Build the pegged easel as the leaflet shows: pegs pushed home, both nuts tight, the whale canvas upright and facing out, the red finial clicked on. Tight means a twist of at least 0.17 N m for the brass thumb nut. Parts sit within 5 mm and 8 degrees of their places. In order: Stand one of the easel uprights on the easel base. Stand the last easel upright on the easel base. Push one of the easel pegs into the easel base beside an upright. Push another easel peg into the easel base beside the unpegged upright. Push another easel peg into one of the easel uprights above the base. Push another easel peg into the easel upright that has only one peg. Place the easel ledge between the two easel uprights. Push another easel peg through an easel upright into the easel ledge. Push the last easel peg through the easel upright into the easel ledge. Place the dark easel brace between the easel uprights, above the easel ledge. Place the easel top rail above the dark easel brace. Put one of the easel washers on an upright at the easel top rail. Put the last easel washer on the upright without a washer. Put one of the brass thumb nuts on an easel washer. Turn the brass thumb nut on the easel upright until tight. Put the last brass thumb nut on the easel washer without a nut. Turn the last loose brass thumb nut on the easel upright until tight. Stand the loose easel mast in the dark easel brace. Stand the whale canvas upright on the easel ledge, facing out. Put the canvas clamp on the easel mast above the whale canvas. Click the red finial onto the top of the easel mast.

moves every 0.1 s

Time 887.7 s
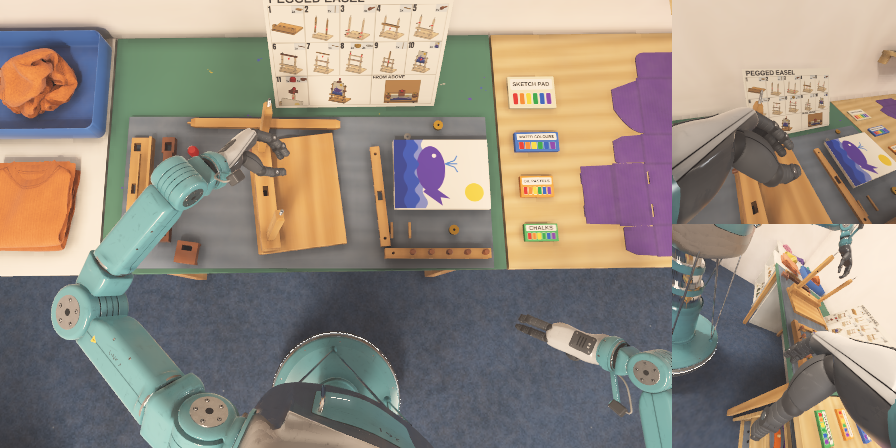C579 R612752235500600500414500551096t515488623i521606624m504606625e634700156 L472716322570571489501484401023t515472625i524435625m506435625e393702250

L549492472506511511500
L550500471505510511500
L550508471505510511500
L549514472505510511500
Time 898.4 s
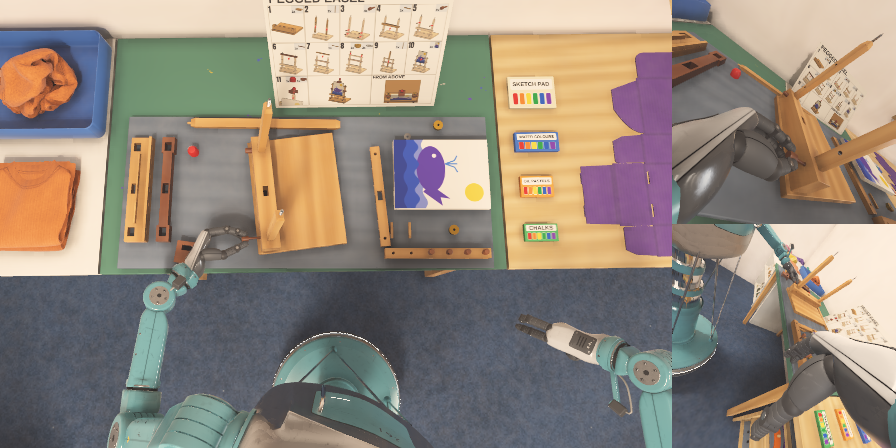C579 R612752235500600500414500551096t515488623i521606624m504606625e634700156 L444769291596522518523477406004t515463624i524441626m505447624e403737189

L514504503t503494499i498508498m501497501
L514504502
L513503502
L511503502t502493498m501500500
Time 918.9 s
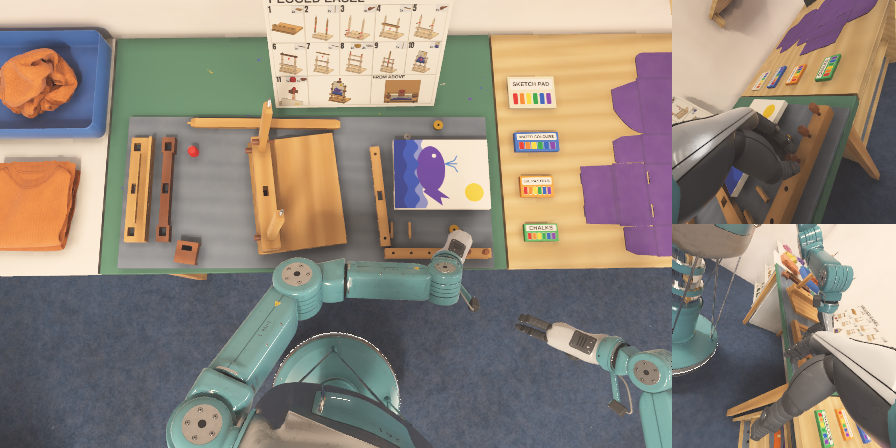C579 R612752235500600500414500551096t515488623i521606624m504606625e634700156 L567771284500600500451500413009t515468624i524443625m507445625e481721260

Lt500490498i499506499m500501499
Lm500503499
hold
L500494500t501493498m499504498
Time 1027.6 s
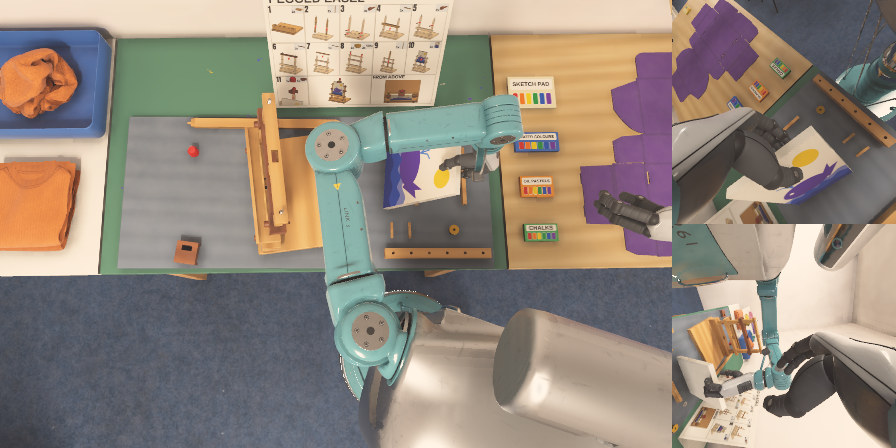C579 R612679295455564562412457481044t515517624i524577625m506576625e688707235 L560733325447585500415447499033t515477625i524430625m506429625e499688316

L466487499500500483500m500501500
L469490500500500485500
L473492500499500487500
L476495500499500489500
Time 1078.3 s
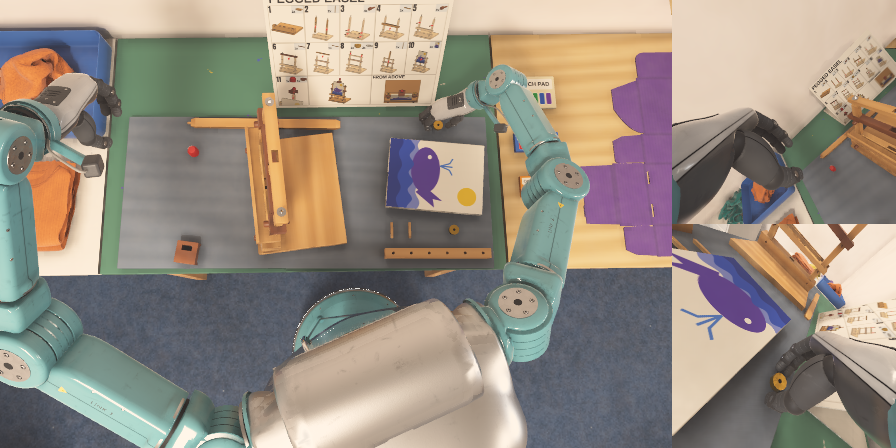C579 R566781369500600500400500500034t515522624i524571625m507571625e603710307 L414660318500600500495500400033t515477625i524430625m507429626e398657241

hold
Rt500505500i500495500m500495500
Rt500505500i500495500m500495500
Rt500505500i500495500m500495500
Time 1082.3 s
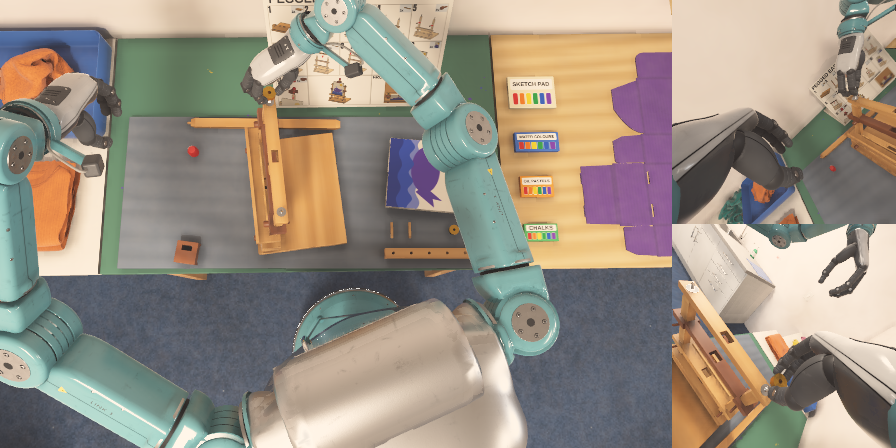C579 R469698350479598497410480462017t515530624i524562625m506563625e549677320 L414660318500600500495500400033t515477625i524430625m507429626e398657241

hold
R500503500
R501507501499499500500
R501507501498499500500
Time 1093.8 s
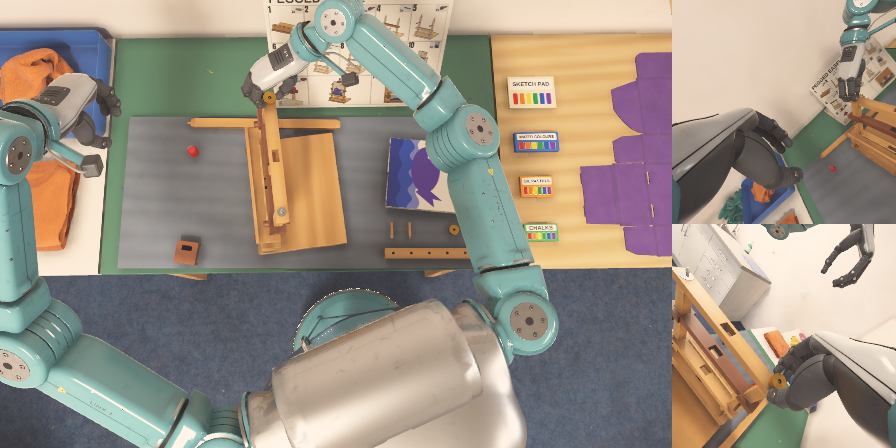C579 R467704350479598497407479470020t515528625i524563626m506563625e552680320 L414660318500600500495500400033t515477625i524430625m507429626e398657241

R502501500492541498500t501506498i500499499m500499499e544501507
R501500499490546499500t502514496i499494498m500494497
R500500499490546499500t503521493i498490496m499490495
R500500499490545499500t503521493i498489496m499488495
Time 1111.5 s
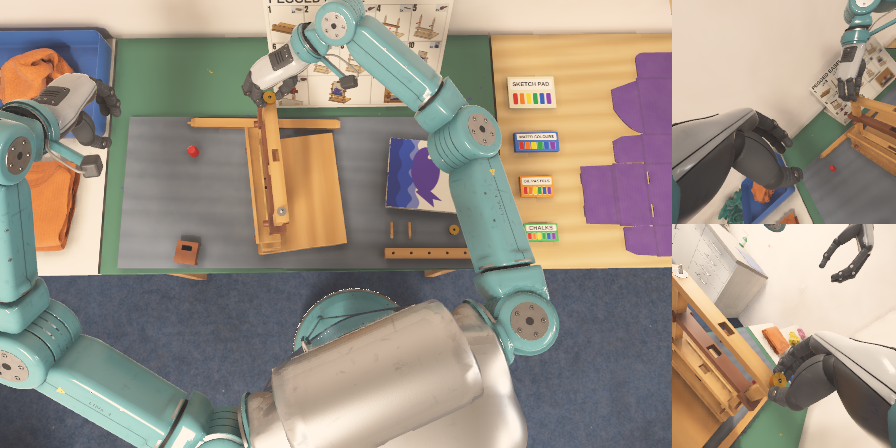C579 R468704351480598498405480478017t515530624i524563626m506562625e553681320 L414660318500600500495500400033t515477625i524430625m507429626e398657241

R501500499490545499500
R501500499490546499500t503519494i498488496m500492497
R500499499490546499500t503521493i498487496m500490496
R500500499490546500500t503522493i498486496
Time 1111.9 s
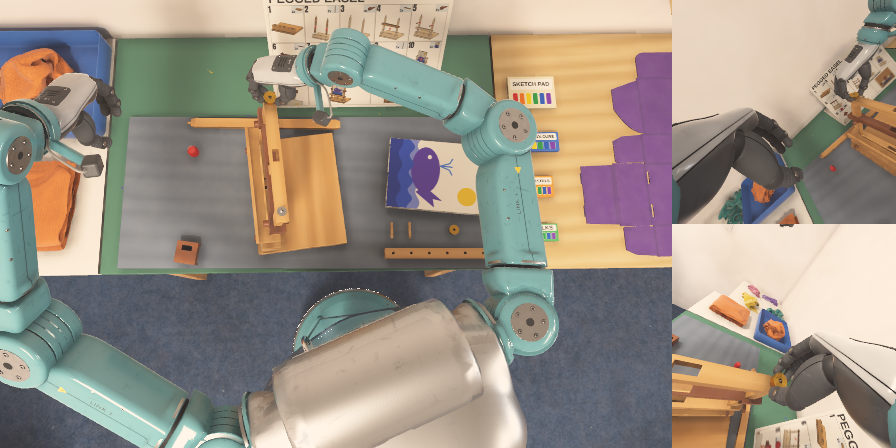C579 R468704350480598497408482535016t514531624i524562625m506562625e566679322 L414660318500600500495500400033t515477625i524430625m507429626e398657241

R500500499490546500500
R500500499490549499500t504522493
R500500499489553498500
R499500500488555498500
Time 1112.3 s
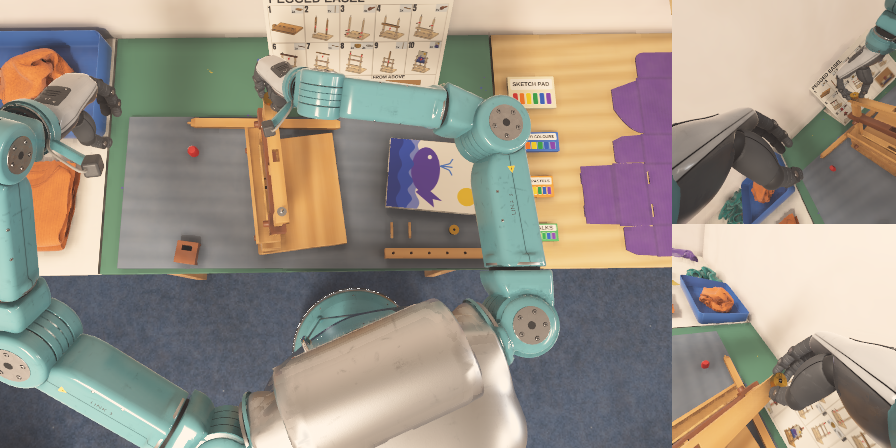C579 R468704350479598497462495592016t514531624i525562626m506562625e561673322 L414660318500600500495500400033t515477625i524430625m507429626e398657241

R499500500488556498500
R500500500488556498500
R500499500488555498500t505519494i497489496m500491497e447487480
R500499499491542498500t502509498i499495499m500496499
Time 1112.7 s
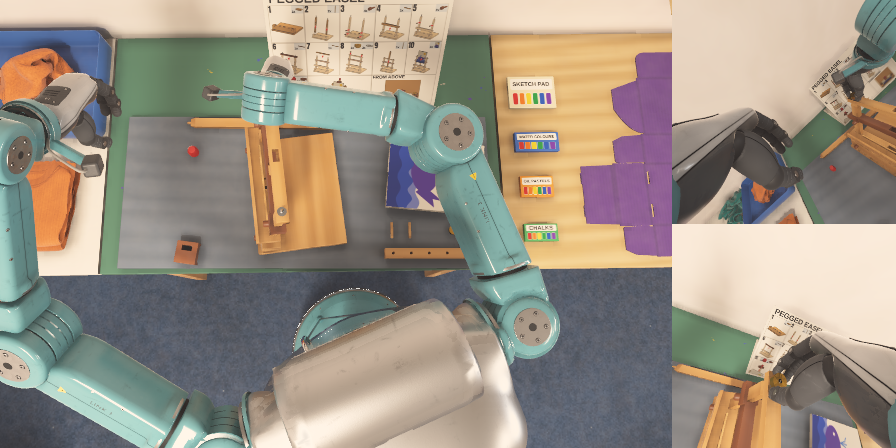C579 R467704350479598496538512592016t514531624i524562626m506562625e541669316 L414660318500600500495500400033t515477625i524430625m507429626e398657241

R500500499496523498500t499500500i500501500m500501500
R500500500502493500500t500499500
R500500500508465501500t500499500i500502500m500502500
R501500500511448502500t500498500i500502500m500502500
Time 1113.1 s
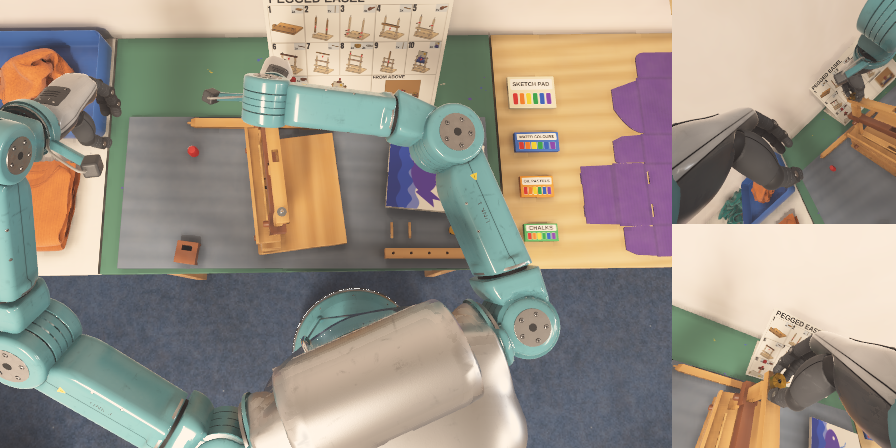C579 R467704350480598497519507598021t514528625i525564626m506564625e542669316 L414660318500600500495500400033t515477625i524430625m507429626e398657241

R502500500512444502500t500497500i500503500m500504500e553511518
R501501500512444502500t501494499i500507499m500506499
R500501500512444502500t501496500m500504500
R500499500511446502500t501498500i499503500e533513504
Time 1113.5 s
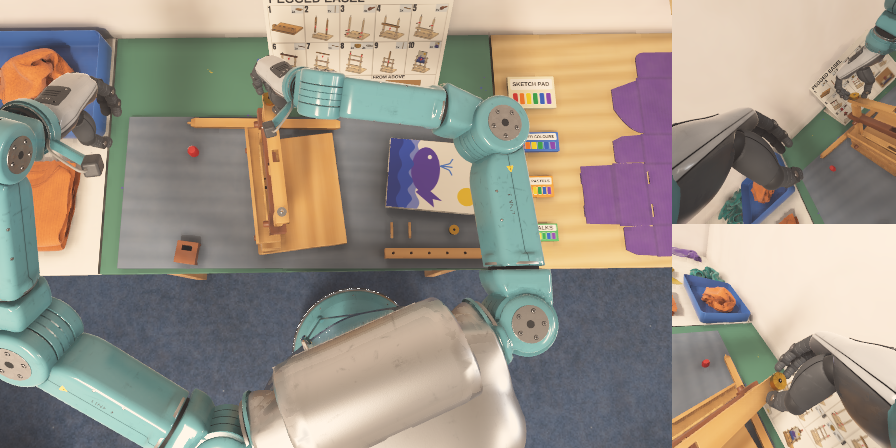C579 R468704350480598498443491581031t514523624i525570625m506569625e561674322 L414660318500600500495500400033t515477625i524430625m507429626e398657241

R501499500510450502500i499501500m501501500e522508502
R500499501509453503500
R500501502509454503500
R500500502509454502500
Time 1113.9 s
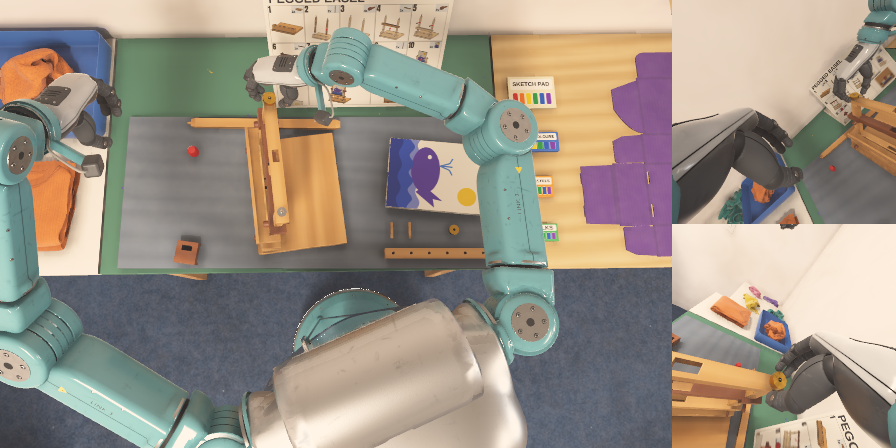C579 R468704351480598497405481526031t515523624i524570625m507570625e567679322 L414660318500600500495500400033t515477625i524430625m507429626e398657241

R499500501510454502500
R499499501510453502500
R499500500509460502500t500506500i500494500m500495500
R499500499506475501500t500511500i500489500m500489500
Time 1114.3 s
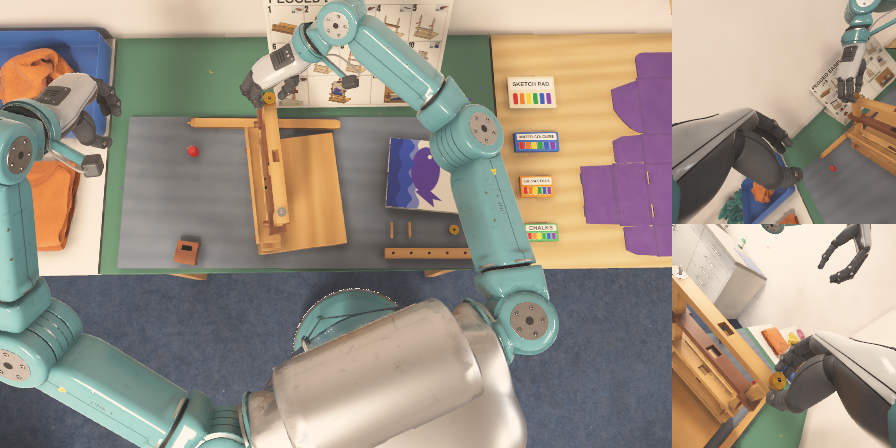C579 R468704351478598497408479466026t515526625i524568625m507568625e553681321 L414660318500600500495500400033t515477625i524430625m507429626e398657241

R500500500501500500500t501506499i500498500m500498500
R501500501495526498500t500501500i500499500m500499500e531502505
R502500500491542498500t501506498i499496499m499498499
R501500499490546499500t502514496i499489497m499492497
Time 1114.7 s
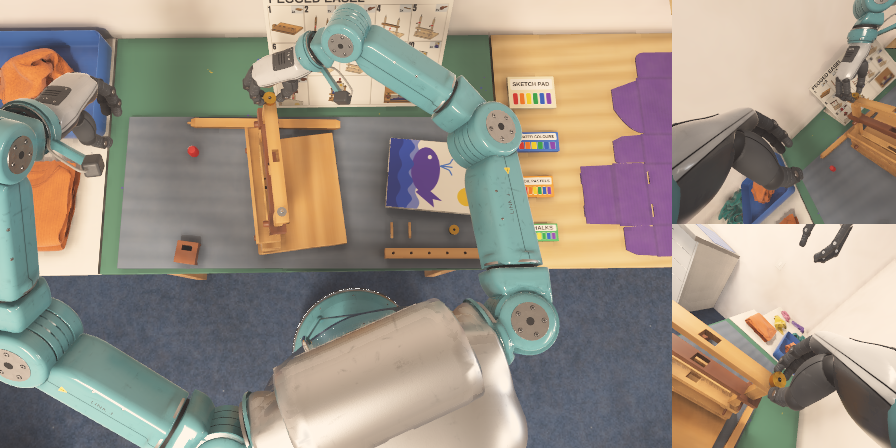C579 R468704351480598497402480504019t515531624i524565626m506564625e560681322 L414660318500600500495500400033t515477625i524430625m507429626e398657241

R500500499490546500500t502522493i498486496m499488496
R500500499491545499500t503523492i498487496
R500500499491544499500
R500500500490546499500
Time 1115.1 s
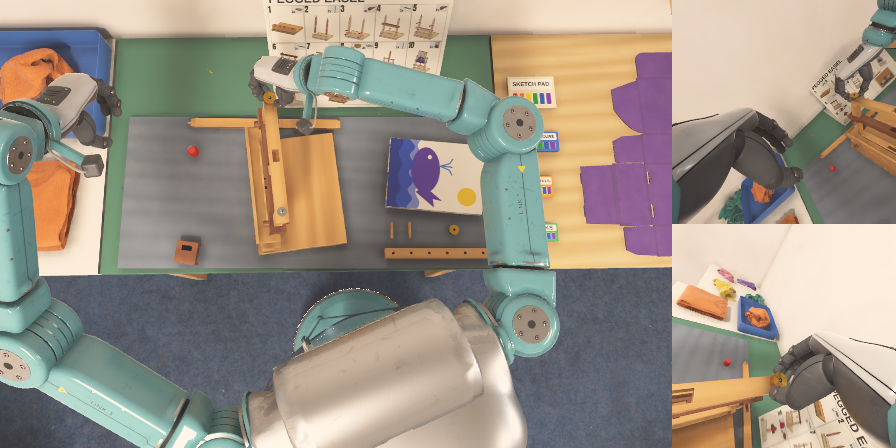C579 R468704350480598497424486564016t514532624i524563625m506563625e567675322 L414660318500600500495500400033t515477625i524430625m507429626e398657241

R499500500489551499500
R499500500488554499500
R499500500488556499500
R499500500488556498500
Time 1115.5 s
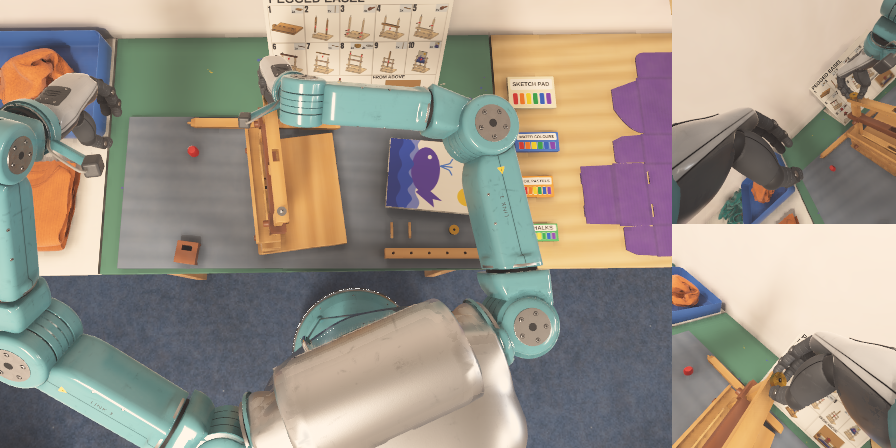C579 R468704350479598497491501600016t514532624i524563625m506563625e555670320 L414660318500600500495500400033t515477625i524430625m507429626e398657241

R499499499488556497500
R499499499489550498500t502515495i499492497m500493497e449491480
R499500499493533498500t501504499i500498499m500498499
R500500500498509499500t500499500i500501500m500501500
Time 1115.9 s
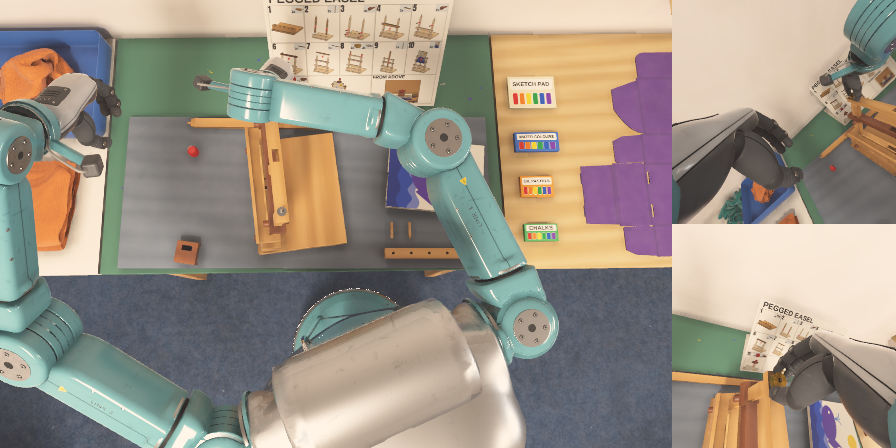C579 R467704350480598497547513587017t514531624i525563625m506563625e536667314 L414660318500600500495500400033t515477625i524430625m507429626e398657241

R501500500505479501500t500499500i499502500m500501500
R501500500510456502500t500498500i499502500m500502500
R501500500511445502500t500498500i500502500m500503500e553508519
R501501500511443502500t500495500i500505500m500506500
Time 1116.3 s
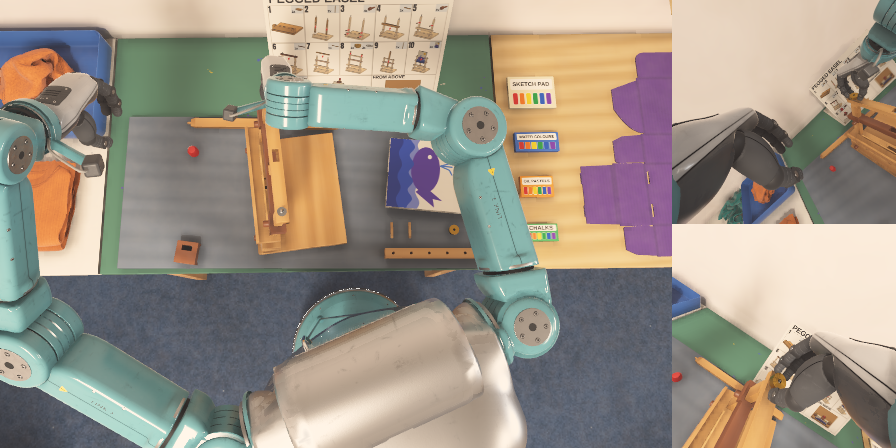C579 R468704350479598497499503600022t514528624i524566625m506565625e550669319 L414660318500600500495500400033t515477625i524430625m507429626e398657241

R501501500512444502500t501495500e548512510
R501501500512445502500m500503500
R500500500511448502500i500501500
R500500501510451502500
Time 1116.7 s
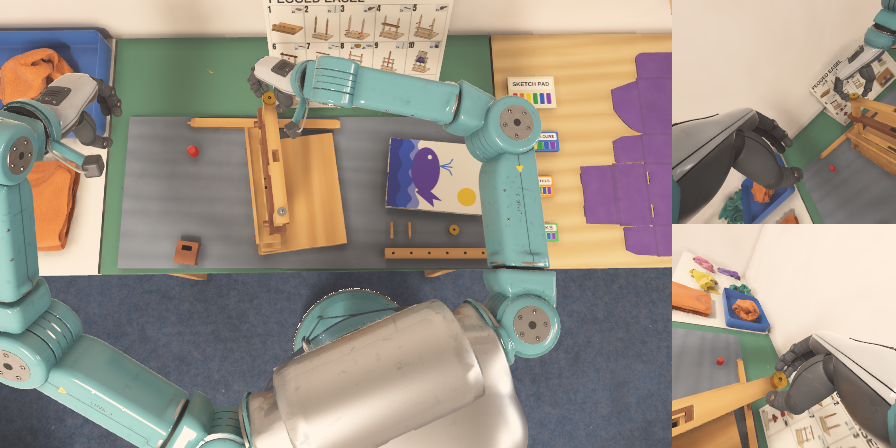C579 R468704350480598498424486563031t515524624i524570625m506570625e566674322 L414660318500600500495500400033t515477625i524430625m507429626e398657241

R500499502509453502500
R500500501509455502500
R499500501509455503500
R499500501510453502500
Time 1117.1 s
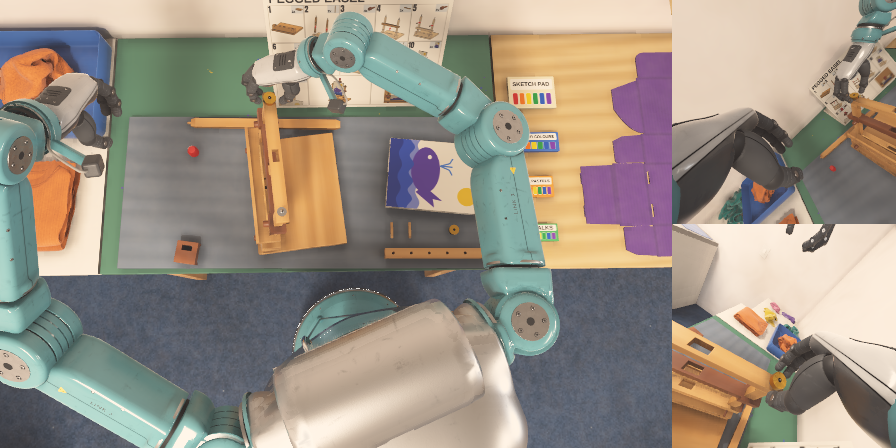C579 R468704351479598497402479501031t515524624i524570625m506570625e564681322 L414660318500600500495500400033t515477625i524430625m507429626e398657241

R499500501510454502500t500503500i500497500m501497500
R499500499507468502500t500508500i500491500m501492500
R500500499504483501500t500502500i500499500m500499500
R501500500t501510498i499495499m500496499
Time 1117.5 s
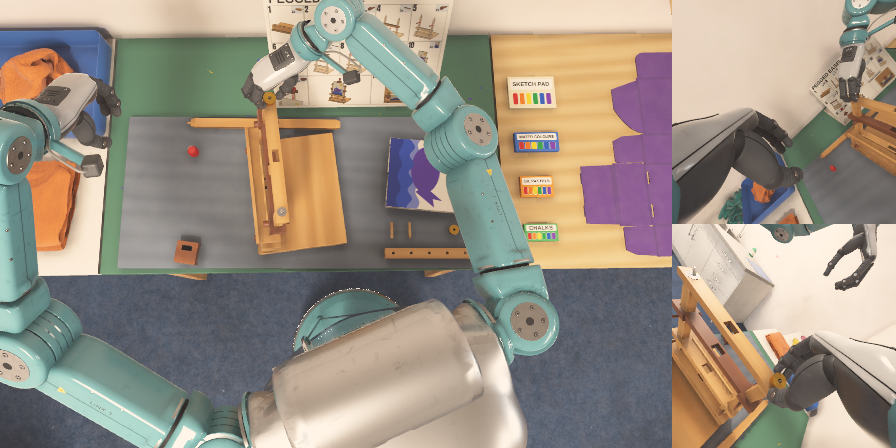C579 R468704350478598497410478462022t515528624i524565626m507565625e551680320 L414660318500600500495500400033t515477625i524430625m507429626e398657241

Rt500499500i500496500m500496500
Ri500495500
Rt500503499i500498499m500499499
Rt501515496i499496498m499497498
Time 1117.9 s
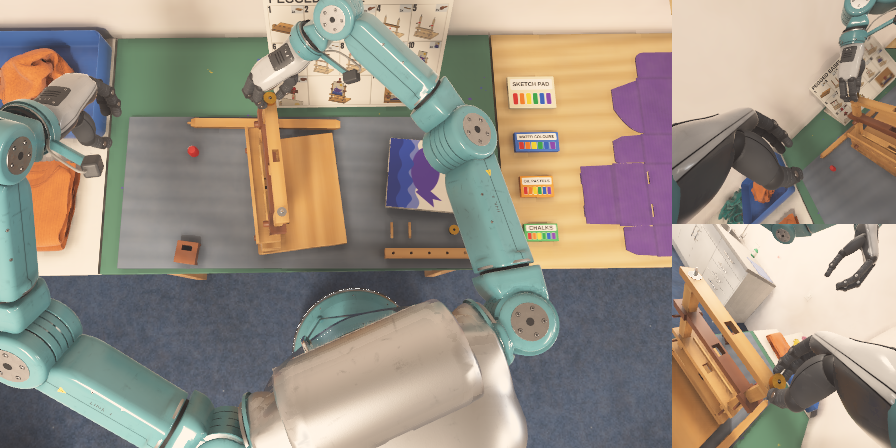C579 R468704350478598497410479461020t515528624i524563625m507563625e550680320 L414660318500600500495500400033t515477625i524430625m507429626e398657241

R501501501498510499500t502523492i498493497m499494496
R500500501494528498500t503522492i498491497m499492496e533504506
R501500500491542498500t503521493i498489497m500490496
R501500499490546499500
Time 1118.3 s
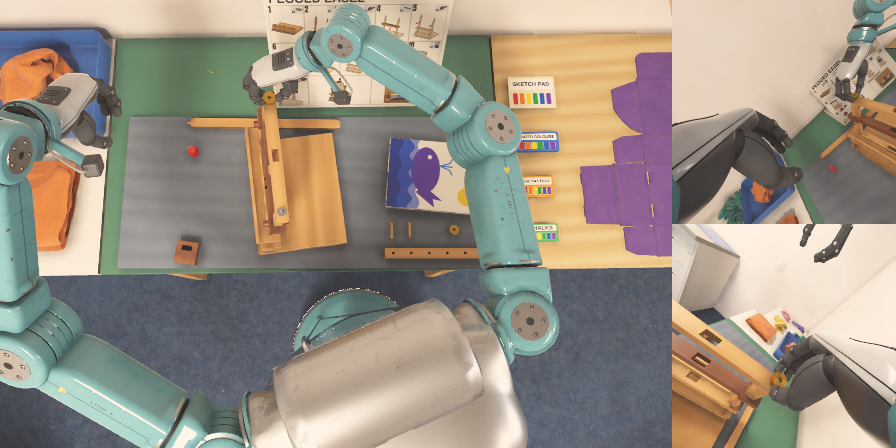C579 R468704351480598498402480504016t514532623i524564625m506563624e560680322 L414660318500600500495500400033t515477625i524430625m507429626e398657241

R500500499490546500500
R499500499490545500500i498488496
R500500499490545499500e501490500
R500500499490547498500
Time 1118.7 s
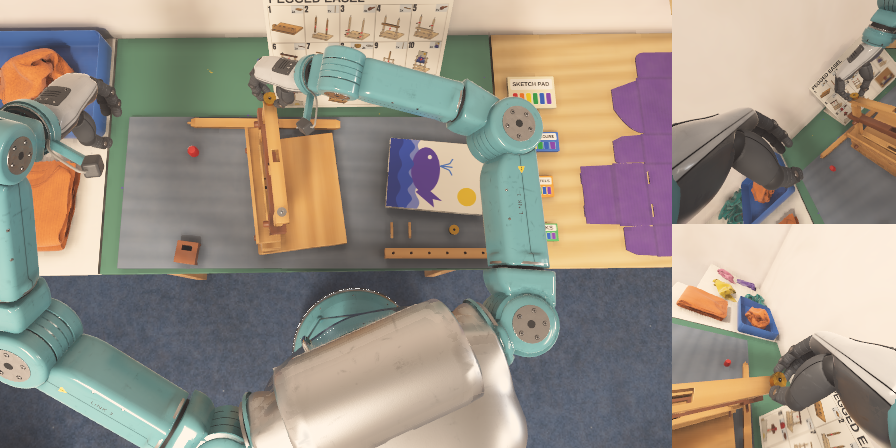C579 R468704350480598497425486564016t514532623i524564625m506563624e567676322 L414660318500600500495500400033t515477625i524430625m507429626e398657241

R499500500489551498500
R499499500491546499500t502511497i499494498m500495498
R499499500494529500500t500501500i500499500m500499500
R500500500499503500500t500499500i500501500m500501500
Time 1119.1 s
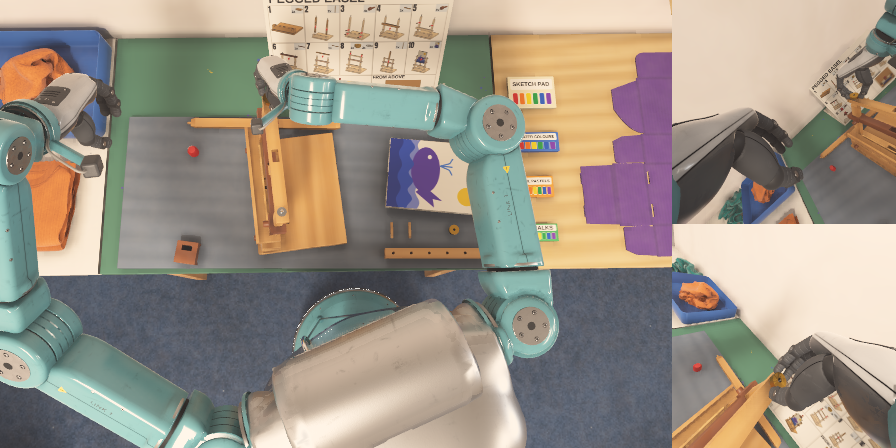C579 R467704350479598497466495594019t514530624i524564625m507564625e559672321 L414660318500600500495500400033t515477625i524430625m507429626e398657241

R501500501505474500500t500499500i500502500m500501500
R501501501509455501500t501499500i500503500m500502500
R501500501511450502500t500498500i500503500m500503500e523513502
R500500501511452502500t500497500i500503500m500504500
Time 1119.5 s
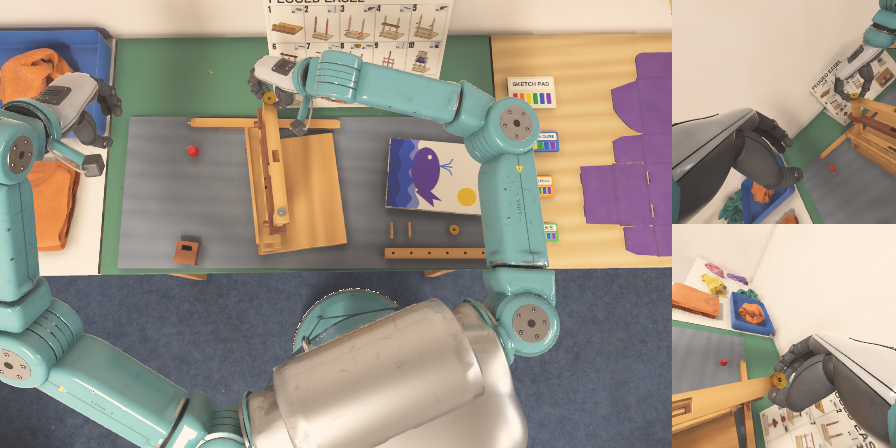C579 R468704350480598497420485557023t514528624i524568625m507566625e566676322 L414660318500600500495500400033t515477625i524430625m507429626e398657241

R500499501510453502500
R500500501509454502500t501497500
R499500501510453502500i500501500m500501500
R499501501511452502500t501498500
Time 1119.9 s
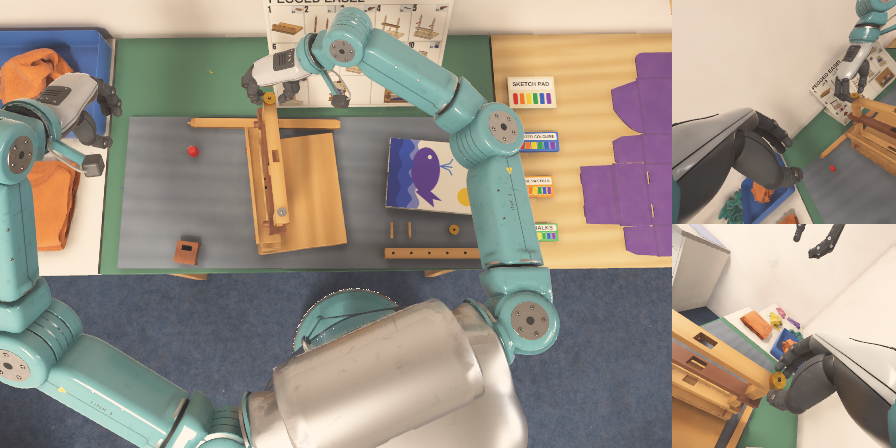C579 R468704351479598497402479502028t515526624i524569625m507569625e562681322 L414660318500600500495500400033t515477625i524430625m507429626e398657241

R499500500509460502500t500504500i499495500m500495500
R499500499505475501500t500508500i499490500m500490500
R500500500501499499500t500502500i499499500m500499500
R501500501495525498500t501509498i499497499m500497499
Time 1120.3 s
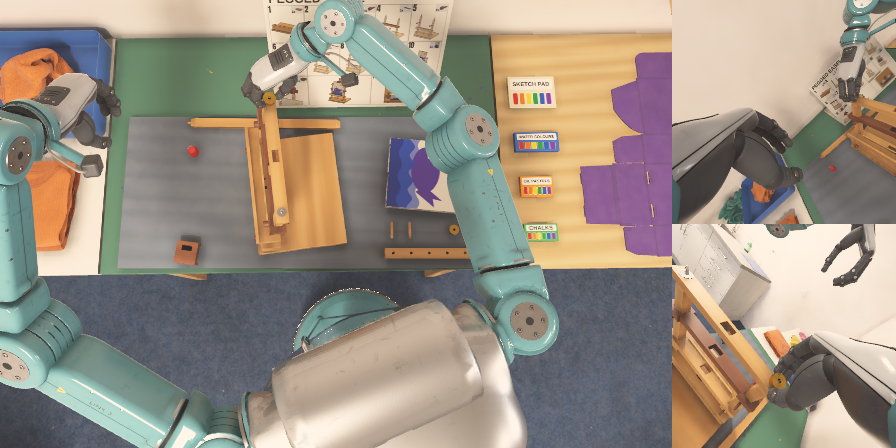C579 R467704351479598497407479471021t515528624i523565626m507564625e551680320 L414660318500600500495500400033t515477625i524430625m507429626e398657241

R502500501492541498500t502518494i499494497m499495497e543503507
R501500499490546499500t502522493i499489497m499491497
R500500498490546500500t502519494i499489497m499492497
R499499499490546500500i498488496m500490496
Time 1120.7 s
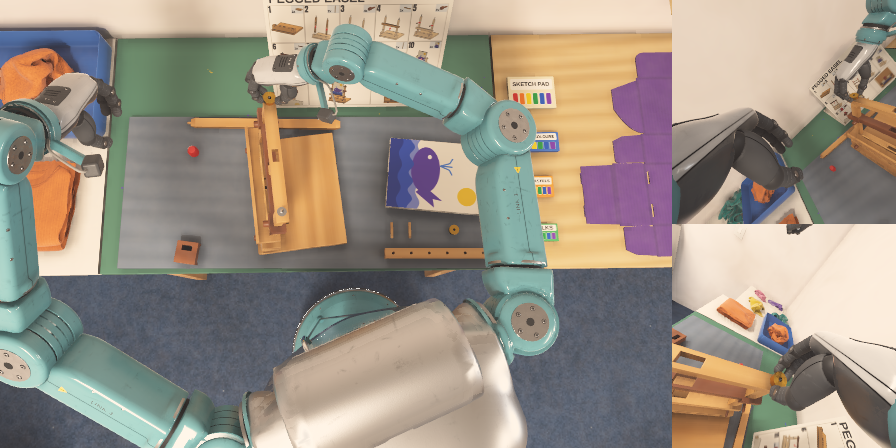C579 R468704350480598498409482536016t514533623i524564625m506564624e566680322 L414660318500600500495500400033t515477625i524430625m507429626e398657241

R500499499490545499500t503519493e499499500
R500500499490547499500
R499500500489551499500
R499499500491545499500t502511497i499494498m500495498
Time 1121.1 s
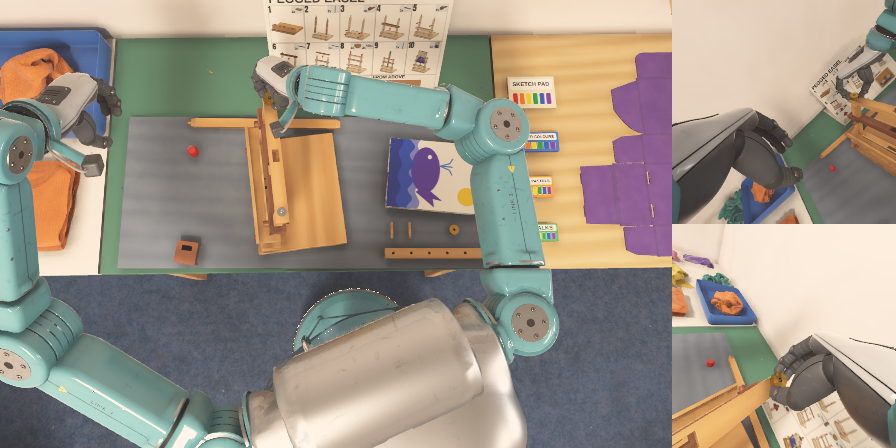C579 R468704350479598497452492587016t514532623i524564625m506563624e562677322 L414660318500600500495500400033t515477625i524430625m507429626e398657241

R499499500494529499500t500501500i500499500m500499500
R500499501499504499500t500499500i500501500m500501500
R501500500505474500500t500499500i500502500m500502500
R501501500509455501500t501499500i500502500m500502500
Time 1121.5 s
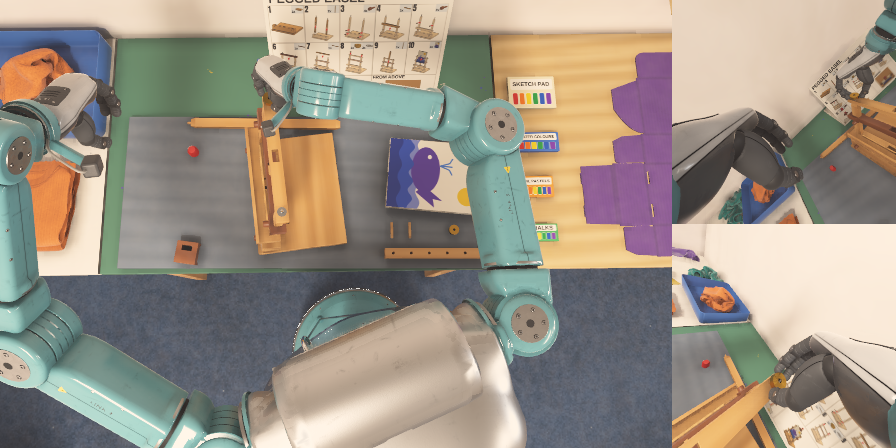C579 R468704350480598497445491583021t514529624i524566625m507565625e560677322 L414660318500600500495500400033t515477625i524430625m507429626e398657241

R501501501511449502500t500498500i500503500m500503500
R500500502511449502500t500497500i500503500m500503500
R500499501510451502500i500502500
R500500501510452503500
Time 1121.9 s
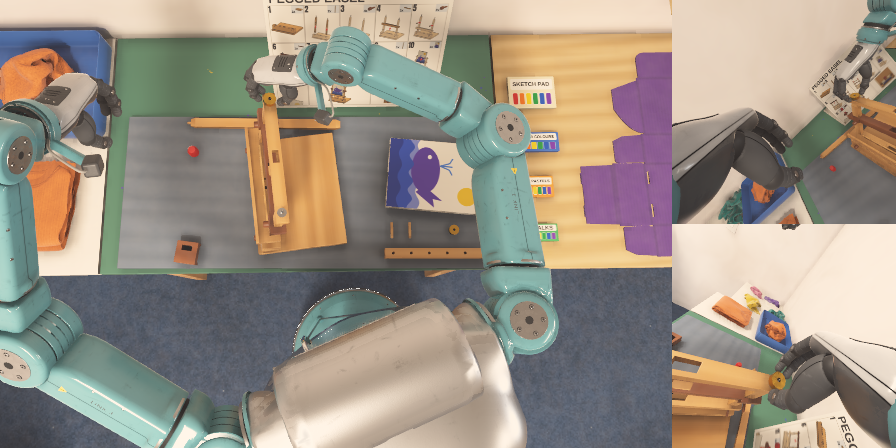C579 R468704350480598497405481525026t513527624i524569625m507568625e565683322 L414660318500600500495500400033t515477625i524430625m507429626e398657241

R500500501510452503500t501498500m500501500
R499500501510451502500t501498500i500501500
R499500500508464501500t501498500m500501500
R499500499504483501500
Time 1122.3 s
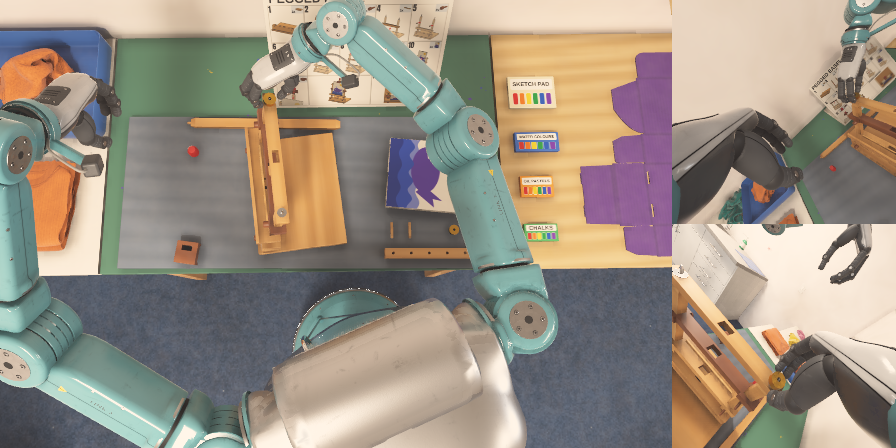C579 R468704351478598497408479467029t514525624i524569625m507569625e552683320 L414660318500600500495500400033t515477625i524430625m507429626e398657241

hold
hold
hold
R500501500
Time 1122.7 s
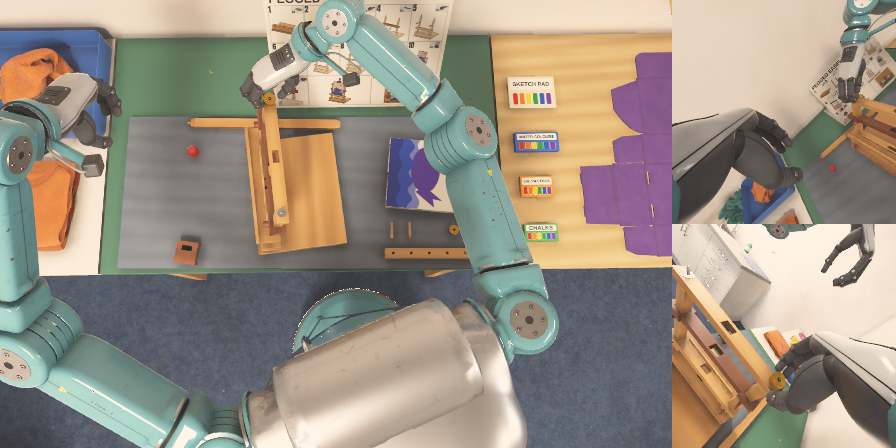C579 R468704351478598497408479466030t514525624i524569625m507569625e551682320 L414660318500600500495500400033t515477625i524430625m507429626e398657241

R501501499t501501500i500498500m500498500
Rt501507500i500493500m500493500
Rt501503501i500497501m500498501
Rt501508498i499497499m500497499
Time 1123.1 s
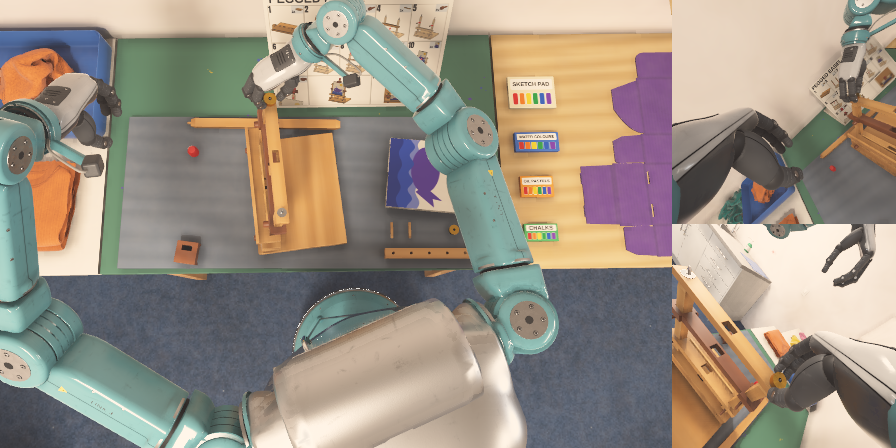C579 R468704350479598497408479466022t515529624i524566626m507566625e552683320 L414660318500600500495500400033t515477625i524430625m507429626e398657241

Rt501516495i499493498m499494497
Rt503527489i498488495m499488494
R500500500500503500500t502518494i499491497m499492497
R500499500496520499500i499490497m500491497
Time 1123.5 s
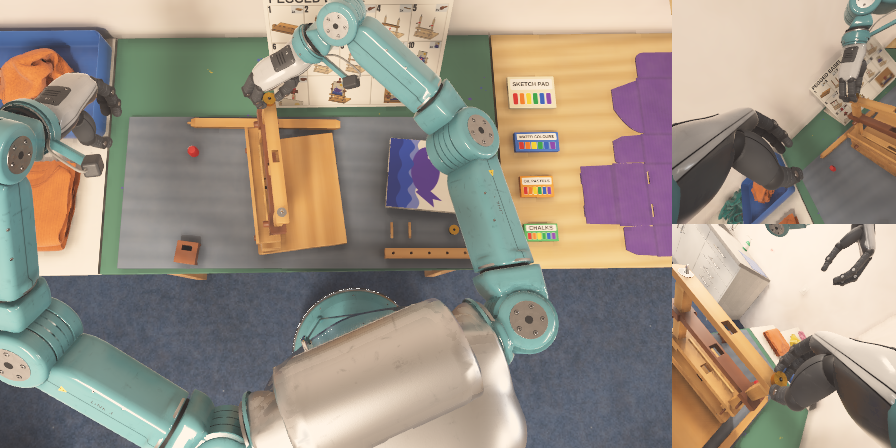C579 R468704350479598498407479471016t515533623i524565624m506564624e552683320 L414660318500600500495500400033t515477625i524430625m507429626e398657241

R500499499492537498500t502518494i499489497e535503506
R500499499493531500500t502521493i498488497m500489497
R500499499497514501500t503524491i498487497m500488496
Rt504526490i497487496m499487495
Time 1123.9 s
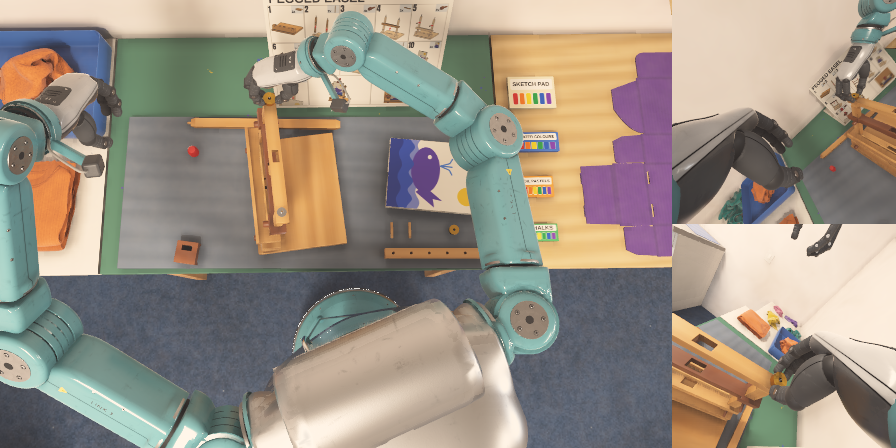C579 R468704350479598498402479505016t515533623i524564625m507564625e562684322 L414660318500600500495500400033t515477625i524430625m507429626e398657241

Rt504528489i497485495m499485494
Rt504528488i497484494m499485493
hold
hold
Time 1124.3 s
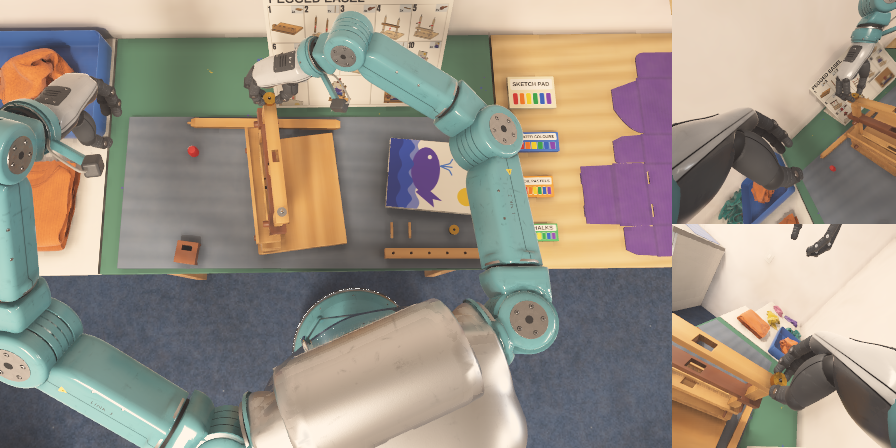C579 R468704350479598498402479505015t515533623i524563625m506563625e562684322 L414660318500600500495500400033t515477625i524430625m507429626e398657241

R500500500496519499500
R500500499492538498500
R500500499493533499500
R499499500496516501500
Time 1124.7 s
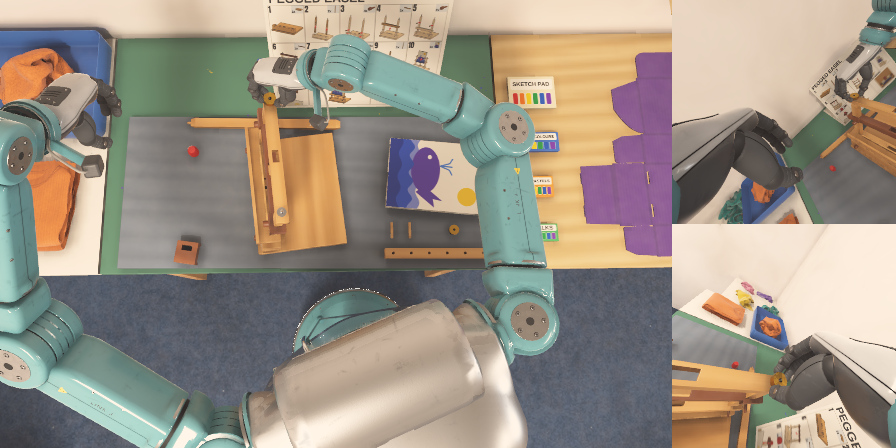C579 R468704350479598498411482543015t515533624i524563625m506563625e566682322 L414660318500600500495500400033t515477625i524430625m507429626e398657241

hold
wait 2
R500500500
hold
R500500499
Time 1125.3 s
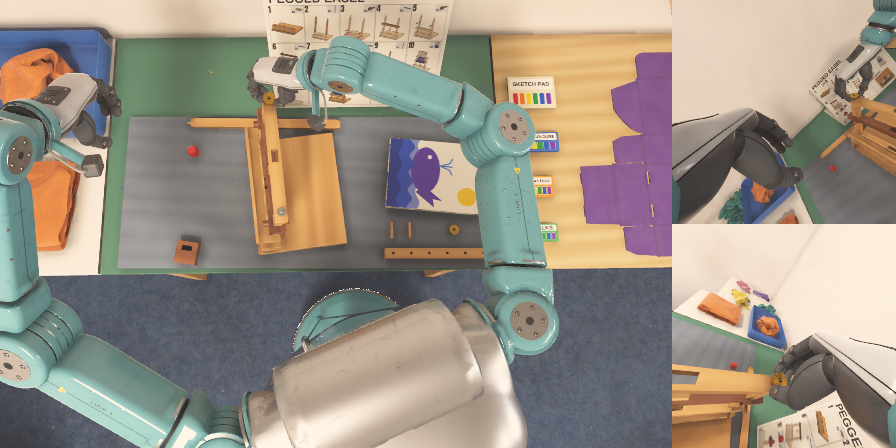C579 R468704350479598497412482544015t514533624i524563625m506563625e566682322 L414660318500600500495500400033t515477625i524430625m507429626e398657241

hold
hold
R500500500496521498500e494507499
R499500500492539498500t505529488
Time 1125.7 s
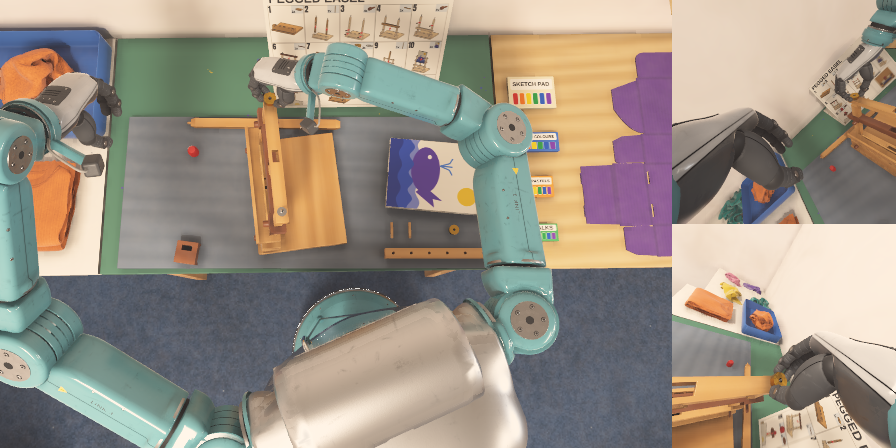C579 R468704350480598497421485560015t514533624i524563625m506563625e566682322 L414660318500600500495500400033t515477625i524430625m507429626e398657241

R498500500493533500500
R499500500497515500500
hold
hold
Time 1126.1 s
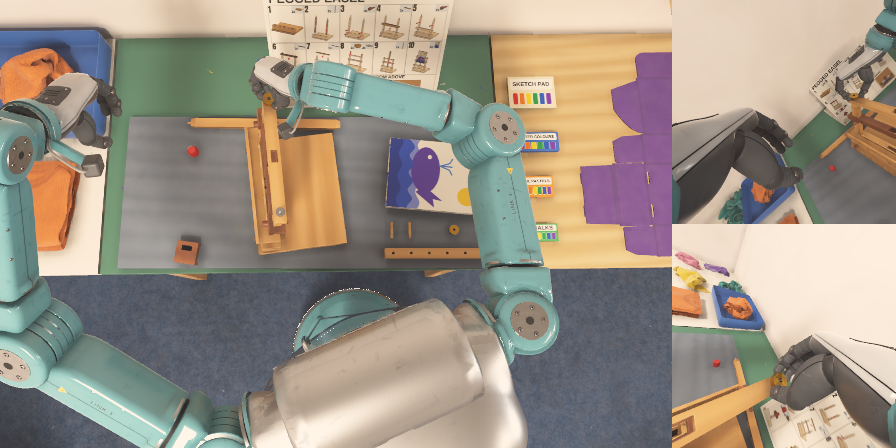C579 R467704350479598497436488576015t513533624i524563625m506563625e563682322 L414660318500600500495500400033t515477625i524430625m507429626e398657241

Rt507529488i497485495
R500500500500503500500
R500500500496518499500
R500500500493532499500
